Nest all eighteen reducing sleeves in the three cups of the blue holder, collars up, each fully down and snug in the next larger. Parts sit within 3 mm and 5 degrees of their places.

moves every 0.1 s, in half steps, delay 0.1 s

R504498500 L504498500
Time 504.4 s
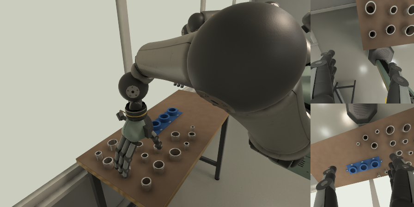C526 R539577473501600500425500434126t500425645i523574647m500574647r477574647e615504454 L485598358501600500576499565126t500576645i523426647m500426647r477426647e522510293

R504496500 L504494500
R504488500e496492498 L502486500e496488504
R504478500e496480500 L502476500e496478504
R504466500e496470500 L504468500e496468502
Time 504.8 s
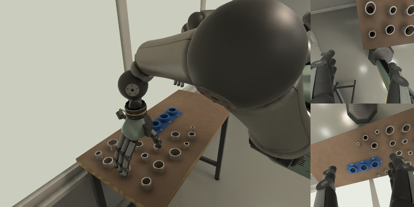C526 R539575473501600500425500434126t500425645i523574647m500574647r477574647e615502453 L485596358501600500576499565126t500576645i523426647m500426647r477426647e522507293

R504458500e496464498 L506458499e498460502
R504450500e493458495 L504448500e500454504
R504446500e493456491 L502444500e503452506
R504450500e493458495 L502450500e500454504
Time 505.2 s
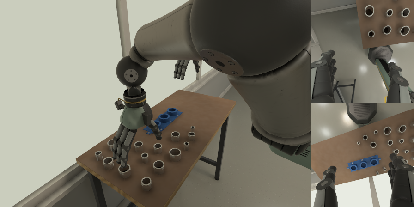C526 R539564473500600500425500434126t500425645i523574647m500574647r477574647e615493453 L485585358501600500576499565126t500576645i523426647m500426647r477426647e522498293

R504454500e494460497 L504454500e498456504
R504460500e496462498 L504460500e496460502
R504460500e496462498 L504458500e496460504
R504458500e496462498 L504456500e498460504
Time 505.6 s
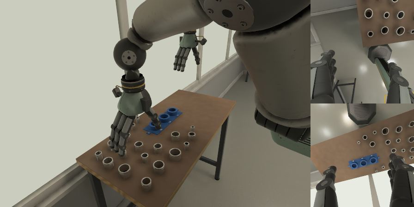C526 R539555473501600500425500434126t500425645i523574647m500574647r477574647e615483452 L485576358501600500576499565126t500576645i523426647m500426647r477426647e522489293

R504458500e494462499 L504458500e496460504
R504458500e494462499 L504458500e496458504
R504458498e494462499 L504456500e496458504
R504456500e496460498 L502454500e498456504
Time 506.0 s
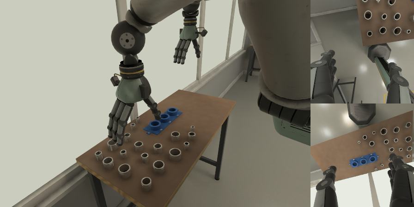C526 R539546473501600500425500434126t500425645i523574647m500574647r477574647e615474452 L485567358501600500576499565126t500576645i523426647m500426647r477426647e522479293

R504458500e496462498 L504458500e496458504
R504458500e496462498 L504458500e496460504
R504460500e496462500 L504460500e496460502
R506456499e496460498 L504456500e496456504
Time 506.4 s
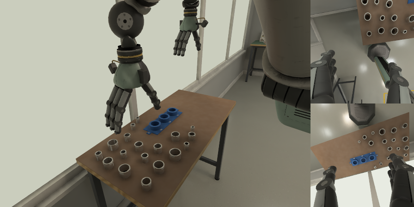C526 R539537473501600500425500434126t500425645i523574647m500574647r477574647e615465452 L485558358501600500576499565126t500576645i523426647m500426647r477426647e522470293

R506456499e496460498 L504454500e498456504
R504458500e496462498 L504456500e496458504
R504460500e494462501 L504458500e496460502
R504464500e494464503 L504464500e492462503
